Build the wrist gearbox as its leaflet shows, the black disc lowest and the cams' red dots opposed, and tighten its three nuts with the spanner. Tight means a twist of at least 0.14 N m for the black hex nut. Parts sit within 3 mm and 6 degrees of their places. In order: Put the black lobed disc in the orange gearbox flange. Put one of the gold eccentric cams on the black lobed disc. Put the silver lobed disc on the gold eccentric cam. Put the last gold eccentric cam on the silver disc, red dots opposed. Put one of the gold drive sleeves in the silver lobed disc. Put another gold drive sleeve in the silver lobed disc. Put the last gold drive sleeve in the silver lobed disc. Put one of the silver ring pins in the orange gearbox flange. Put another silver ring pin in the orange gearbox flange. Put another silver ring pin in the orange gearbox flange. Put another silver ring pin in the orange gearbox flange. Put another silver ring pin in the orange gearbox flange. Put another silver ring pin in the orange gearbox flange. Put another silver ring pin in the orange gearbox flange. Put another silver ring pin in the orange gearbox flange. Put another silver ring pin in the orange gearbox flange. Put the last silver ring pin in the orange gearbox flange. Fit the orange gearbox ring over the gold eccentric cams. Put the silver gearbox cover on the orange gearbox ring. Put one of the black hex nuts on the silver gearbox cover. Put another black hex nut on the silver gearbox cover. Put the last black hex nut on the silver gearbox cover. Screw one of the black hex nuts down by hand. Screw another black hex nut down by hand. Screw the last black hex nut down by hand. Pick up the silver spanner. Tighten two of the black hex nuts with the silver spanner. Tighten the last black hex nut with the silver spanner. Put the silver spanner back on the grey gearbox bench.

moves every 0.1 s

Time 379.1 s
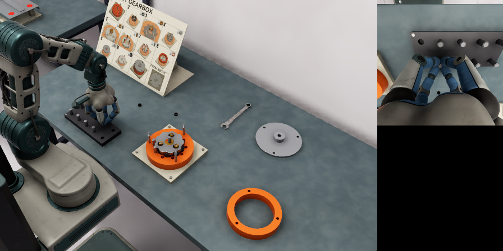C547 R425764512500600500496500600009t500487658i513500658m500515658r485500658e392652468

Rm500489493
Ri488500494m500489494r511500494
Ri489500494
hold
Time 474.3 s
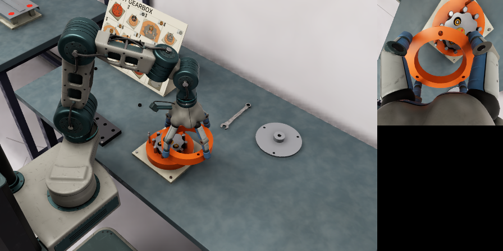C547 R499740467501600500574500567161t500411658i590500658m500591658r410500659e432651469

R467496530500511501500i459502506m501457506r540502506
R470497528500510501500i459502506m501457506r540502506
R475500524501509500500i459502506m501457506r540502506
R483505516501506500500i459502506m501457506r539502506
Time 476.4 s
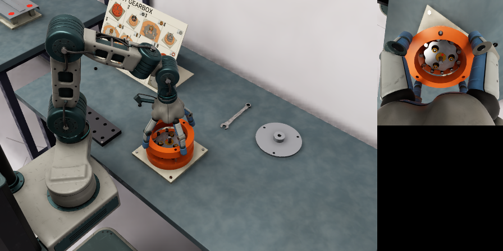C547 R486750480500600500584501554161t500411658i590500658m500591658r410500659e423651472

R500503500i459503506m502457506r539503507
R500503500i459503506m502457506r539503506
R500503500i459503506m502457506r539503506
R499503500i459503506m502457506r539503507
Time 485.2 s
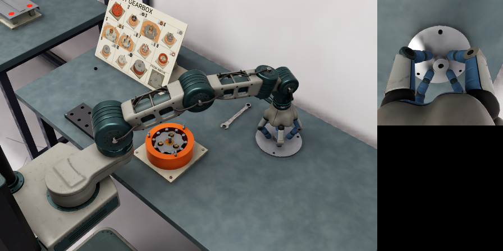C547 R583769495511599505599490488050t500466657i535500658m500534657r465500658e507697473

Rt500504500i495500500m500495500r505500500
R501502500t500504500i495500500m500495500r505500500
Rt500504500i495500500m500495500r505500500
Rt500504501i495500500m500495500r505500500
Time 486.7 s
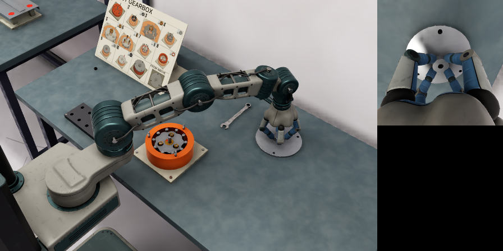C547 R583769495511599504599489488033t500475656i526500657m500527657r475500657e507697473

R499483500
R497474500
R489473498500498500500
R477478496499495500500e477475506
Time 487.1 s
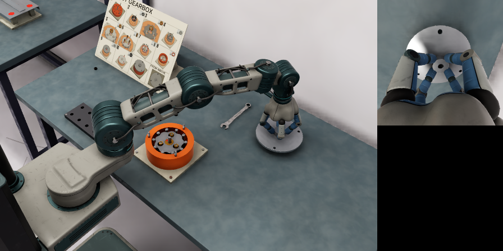C547 R583762495511599505599489488033t500475656i526500657m500527657r475500657e505692473

R464484495499493501500
R456485494498491501500
R454485492498491501500
R453486492498491502500
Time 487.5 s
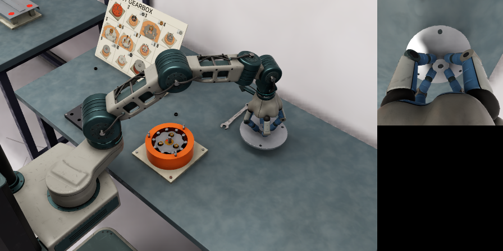C547 R567756493510599504599490499033t500475656i526500657m500527657r475500657e489678475

R453486492498491502500
R453486492498491502500
R453485492498491502500
R453485492498490502500
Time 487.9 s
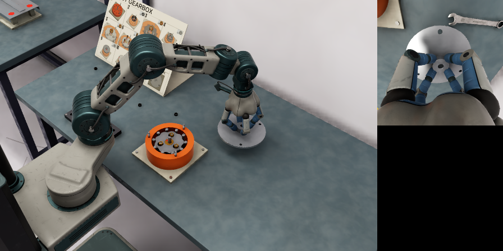C547 R545750489508600503599492514033t500475656i526500657m500527657r475500657e471667475

R454486492498490502500
R454487492498491502500
R453487493498491503500
R453489493498490503500i470499484r529499484
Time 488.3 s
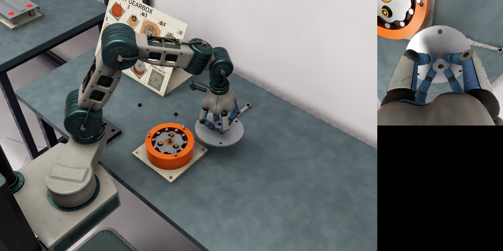C547 R525745486505600502596494528033t500475656i526500657m500527657r475500657e454658474

R453491492499490502500i470499484r529499484
R453492491499491502500i470499484r529499484
R452494492498491502500i470499484r529499484
R452496492498490503500i470498484r529498484
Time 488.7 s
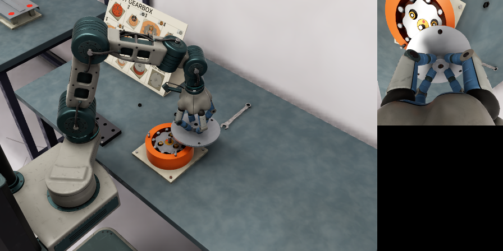C547 R505742483503600501591496542033t500475656i526500657m500527657r475500657e436653473

R454497493499490503500i470498484r529498484
R459498493499492502500i470498484m500471484r529498484
R468502495499494502500i470498484r529498484
R481509497499496502500i470498484r529498484
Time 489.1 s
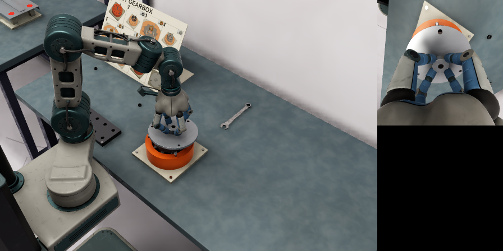C547 R489742480501600501586498552033t500475656i526500657m500527657r475500657e421650471

R492510498i470498484r529498484
Ri470498484r529498484
Ri470498484r529498484
Ri470498484r529498484
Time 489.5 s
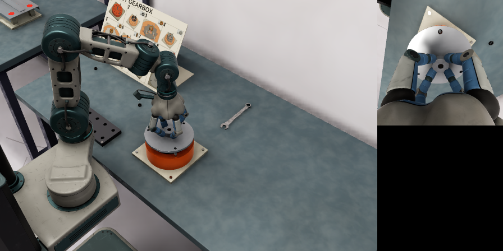C547 R486745480500600500584499554033t500475656i526500657m500527657r475500657e420650471

Ri470498484r529498484
R500499499i470498484r529498484
R500501500i470498484r529498484
R500503500i470498484r529498484
R500504500i470498484r529498484
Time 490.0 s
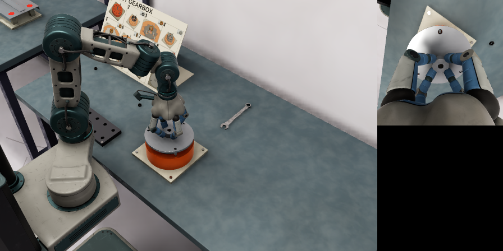C547 R486746480500600500584500554033t500475656i526500657m500527657r475500657e421650471

R500504500i470497484r529497484
R500505500i470497484m501471485r529497484
R500505500i470497484r529497484
R500504500500499500500i470497484r529497484
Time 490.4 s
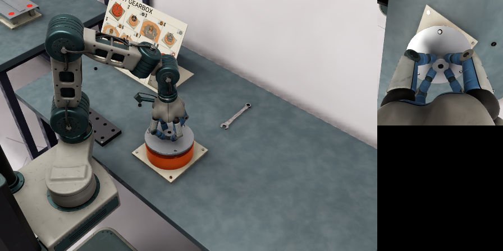C547 R486749480500600500584500554033t500475656i526500657m500527657r475500657e423651472

R500504500i470497484m501471485r529497484
R500504500i470497484m501471485r529497484
R500504500t500517492i470497484r529497484
R500505500i470497484m501472485r529497483
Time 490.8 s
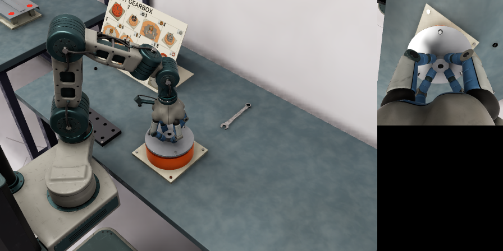C547 R486751480500600500584500554033t500475656i526500657m500526657r475500657e423651472

Ri470497484m501472485r529497483
Ri471497484m501472486r529497483
Ri471497484r529497483
Ri471497484m501473486r529497483
R500499500500500500500i471496484m501473486r530497483
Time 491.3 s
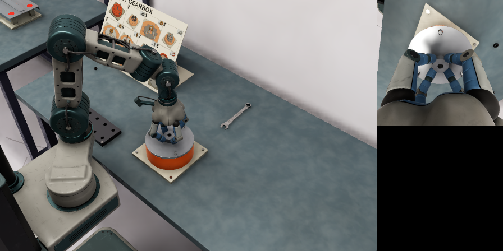C547 R486752480500600501584499554033t500475657i526500657m500526657r475500657e424651472

Ri471496484r530496483
Ri471496484r530496483
Ri471496484r530496483
Ri471496484r530496483
R500499500500500500500i471496484r530496483
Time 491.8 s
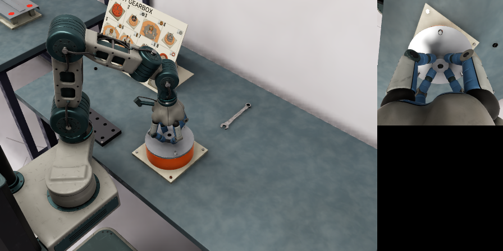C547 R486752480500600502584499554033t500475657i526500657m500526657r475500657e423651471

Rt500518491i471496484r530496483
Ri471496484r530496483
Ri471496484r530496483
R500500500t500511495i482497492m500483493r519497491
R500501501498500501500t500502499i497500499m500497499r503500499
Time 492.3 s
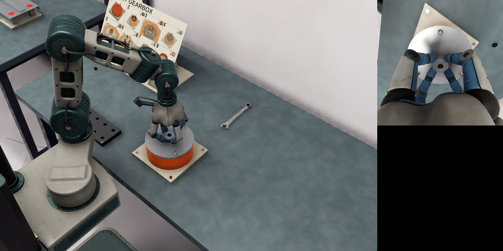C547 R486752480501600502584498554033t500475657i526500657m500527657r474500657e423651471

Rt500498500i502500500m500502500r498500500
R501501501498500500500t500496500i504500500m500504500r496500500
Rt500493500i508500500m500507500r492500500
R500501500t500492500i508500500m500508500r491500499
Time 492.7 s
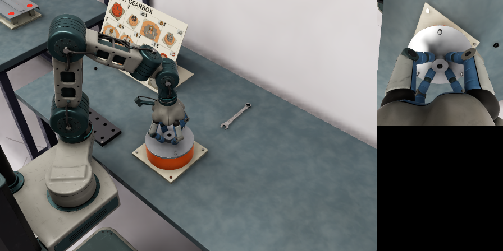C547 R486752480501600500584499554044t500469657i532500657m500532657r469500658e424651472

Ri505500500m500505500r494500500
hold
R500497500
R500489500
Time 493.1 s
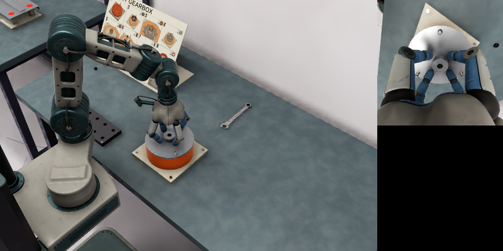C547 R486752480500600500584500554052t500464657i535500657m500535657r464500657e424651472

R500483500
R500482499
R500485500t500500501m500500501
R500492500
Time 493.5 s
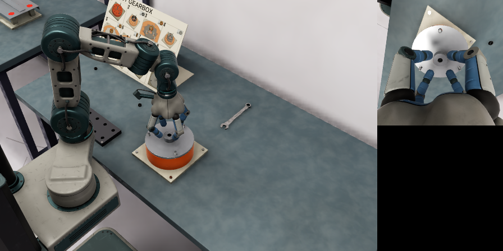C547 R486744480501600500584499554053t500464657i535500657m500535657r464500657e420650471

R500498500
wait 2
Ri501500500
Rt500495502i510500503m500506502r491500503
Rt500478505i534500505m500523505r466500505
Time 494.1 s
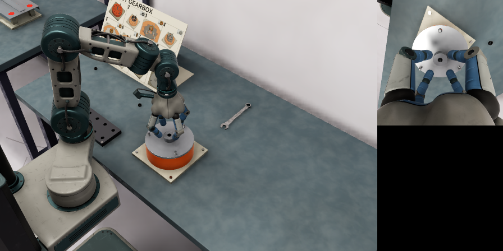C547 R486744480501600500584500554058t500461659i540500659m500538659r460500659e420650471

Rt500458503i567500494m500540503r433500494
Rt500454499i575500481m500545500r426500481
Rt500468496i557500477m500539495r443500477
Rt500481495i527500485r474500486
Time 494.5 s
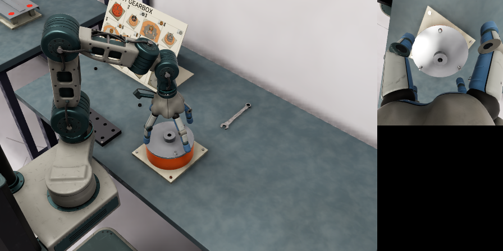C547 R486744480501600500584500554154t500413660i615500645m500586660r385500645e420650471

Ri510500493r487500491
Ri505500496r494500495
Rt500502500i505500496m500498500
R500500503500499500500t500512500m500488500
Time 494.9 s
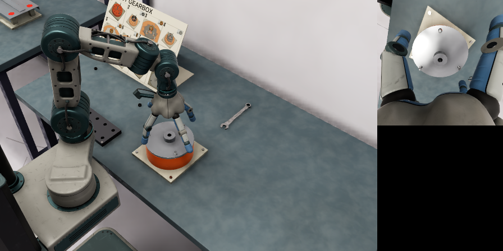C547 R486744480501600500584500554161t500409658i623500639m500591658r377500639e420650471

R501500506500497500500t500512500
R502499511500494500500t500511499m500490499r499500499
R502499515500493500500t500511499m500490499
R503500519500491500500t500512500m500489500
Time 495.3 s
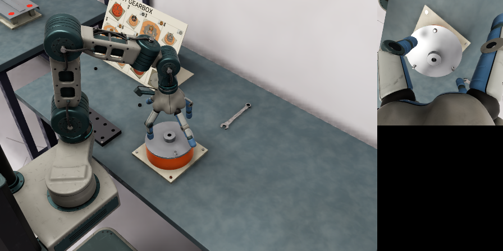C547 R487744485500600500579500561133t500425657i624500638m500577657r376500638e421650472

R503500523500488500500t500513500m500488500
R504500527500486500500t500513500m500488500
R504500529500486500500t500512500m500489500
R504500530501485500500t500512500m500488500
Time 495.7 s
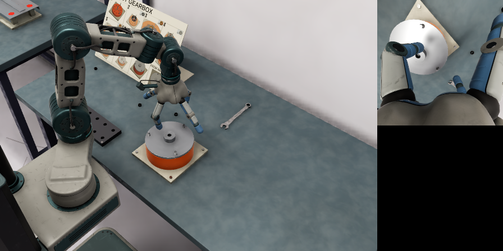C547 R488744497500600499565500576104t500441657i624500638m500563658r376500638e425651475

R504500530501485500500t500512500m500488500
R505500530500485500500t500512500m500488500
R505501530500485500500t500512500m500488500
R504502530501485500500t500512500m500488500
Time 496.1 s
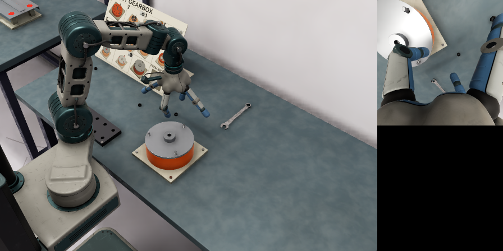C547 R490744510500600499546501589075t500456657i624500638m500549658r376500638e430653479

R504503530501485500500t500512500m500488500
R504503530501485500500t500512500m500487500
R505504529500485500500t500512500m500487500
R504505526500487499500t500512500m500487500
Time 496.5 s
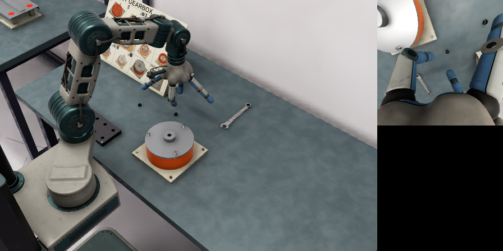C547 R492746522500600499526501597045t500471657i624500638m500535658r376500638e435655485

R503505524501489499500t500512500m500487500
R502507519501491500500t500505500m500487500
R502510514501493500500t500505500m500489500
R502515509500495500500t500503500m500494500
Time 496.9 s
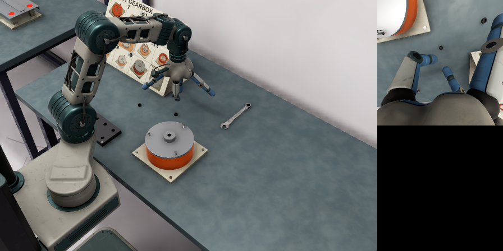C547 R493750530500600500513500599022t500480658i624500638m500521658r376500638e439658489

R501519505500497500500t500503499m500496498
R500520502t500508497i496500504m500490495r502500502
R500519500t500501500i499500500m500499500r500500499
R500514499
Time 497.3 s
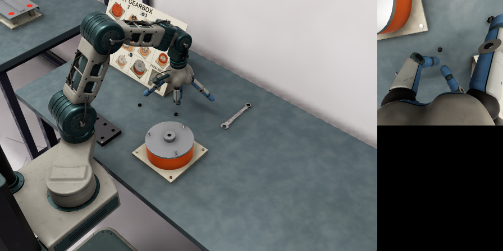C547 R493758531500600500512501599012t500485656i623500640m500515656r377500639e442660492

R500510499i502500498r499500499
R500505500
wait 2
R500500500
hold
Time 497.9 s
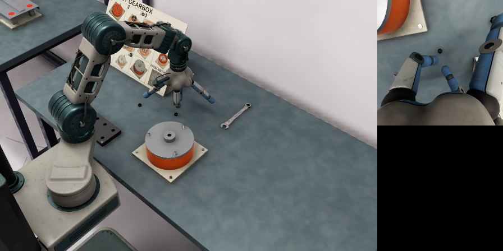C547 R493760531500600500512500599017t500483657i624500638m500518658r376500638e443661492

R499503499
R495510495500501500500e496502500
R493516493500502500500e495503500
R493518494500502500500
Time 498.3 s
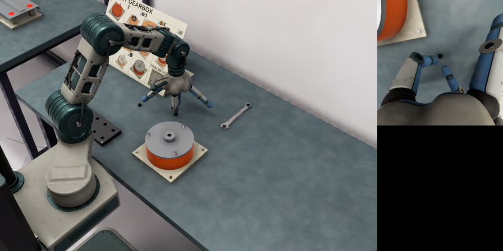C547 R491765529500600500514500599017t500483657i624500638m500518658r376500638e442661492

R496518496500502500500
R499517498
R499513500t500505500m500495500
R500506500
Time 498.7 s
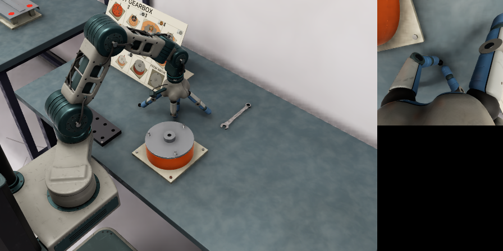C547 R490771528500600500515500599013t500485657i624500638m500516658r376500638e443663494

Rt500505500m500495500
Rt500505500m500495500
R500500500t500505500m500495500
Rt500505500m500497500
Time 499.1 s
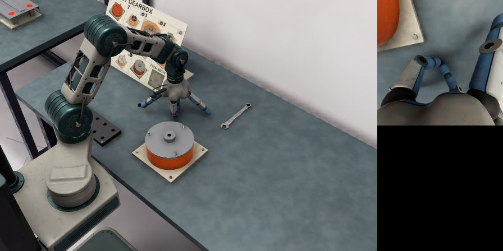C547 R490771528500600500515500599003t500490658i624500638m500512658r376500638e443663494

Rt500504497i499500501m500492495r502500501
Rt500506497i498500502m500489495r503500503
Rt500506497i496500503m500489495r505500505
Rt500506497i496500503m500490495r505500505
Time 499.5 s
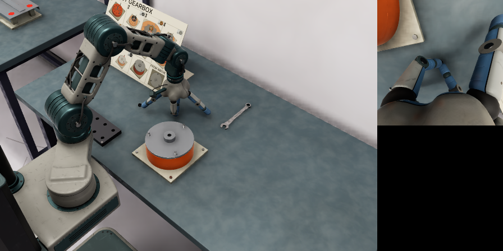C547 R490771528500600500515500599000t500493657i621500641m500508657r379500641e443663494

Rt500507496i496500503m500489494r505500504
Rt500508496i493500505m500488493r502500502
R500499500i495500504m500487492r501500501
R500494500t500509495i495500504m500486492r503500502
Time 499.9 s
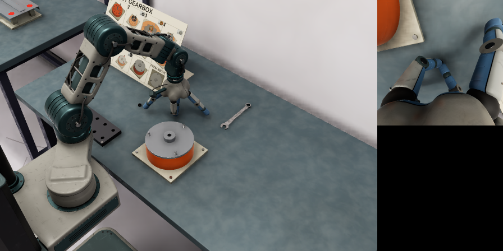C547 R490770528500600500515500599000t500493657i615500645m500508657r382500644e443663494

R500485500t500510494i496500503m500484491r502500501
R500476500t500511494i495500504m500483490r502500501
R500468500i495500503m500482489r505500503
R500462500t500512493i495500503m500481488r507500505
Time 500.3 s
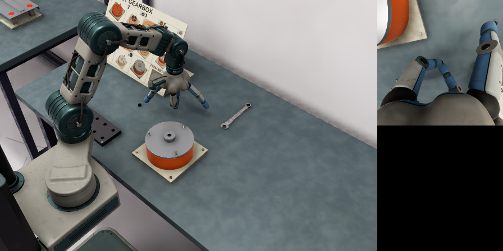C547 R490759528500600500515500599000t500493657i610500649m500508657r387500647e440660491

R501460498500500500500t500513492i496500502m500480487
R502462492i497500502m500479486r506500504
R504470482t500514491i497500502m500478485
R508482468t500515491m500476484r504500502
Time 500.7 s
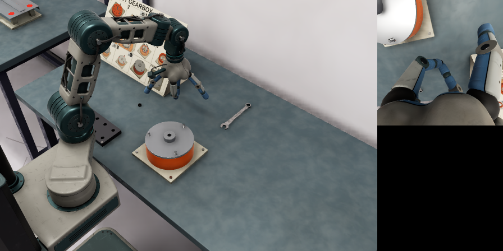C547 R492745523501600500515500599000t500493657i606500651m500508657r393500651e435656486

R511491455t500515490i497500502m500475483r503500502
R513496447t500516489m500474482r503500502
R512498446500501500500t500517489i497500502m500473481r503500502
R510499453i497500501m500472480
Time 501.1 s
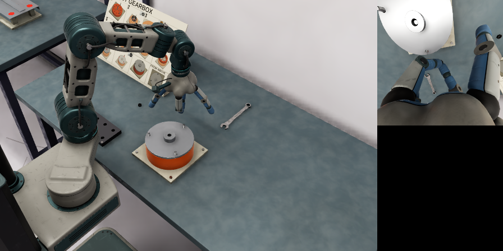C547 R496743501501600501516499599000t500493656i603500653m500508657r397500653e433652477

R508502465t500518488i497500501m500471479r502500501
R505508480t500519487i497500501m500470478r502500501
R502511490
Ri497500501m500470477r503500501
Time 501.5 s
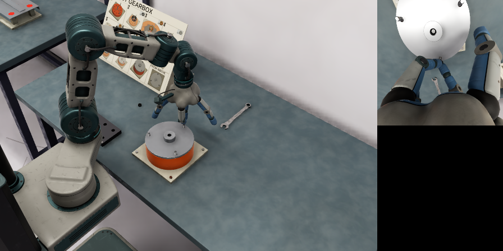C547 R498746493500600501516499599000t500493656i600500654m500508657r399500654e434652475

R500502499
hold
Ri499500501r502500501
hold
R500501500
R500504500
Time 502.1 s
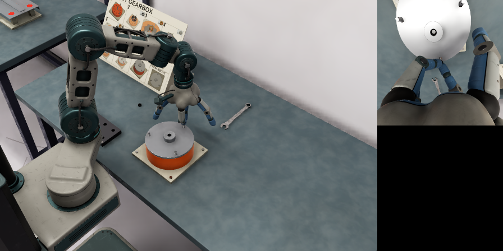C547 R498746493500600500516500599000t500493656i598500656m500508657r402500656e435652475

R500506500
R500506500
R500506500
R500505500
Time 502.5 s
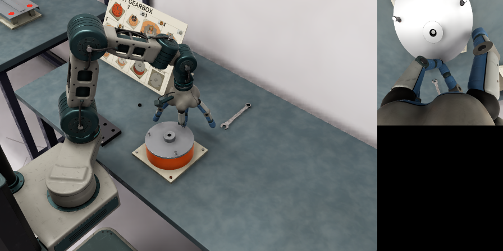C547 R498749493500600500516500599000t500493656i597500656m500508657r402500656e436652475

R500503500
hold
hold
Rm500470478
Rt500511492i508500496m500480486r492500496
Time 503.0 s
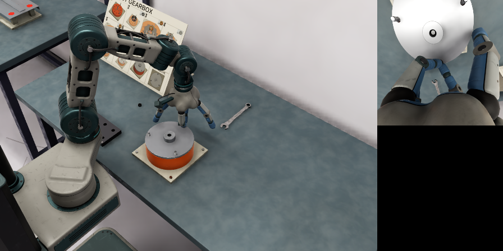C547 R498750493500600500516500599000t500493656i597500656m500508657r402500656e436652475

Rt500498498i515500491m500498496r485500491
Rt500490501i524500484m500509500r480500487
Rt500489502m500511501r483500488
Rt500492502i514500490m500510502r488500491
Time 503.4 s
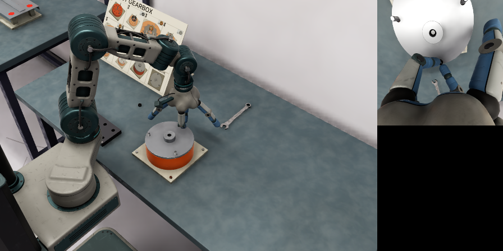C547 R498750493500600500516500599009t500485657i618500643m500513656r384500645e436652475

Rr493500494
Rr495500496
R500498500
R499489501
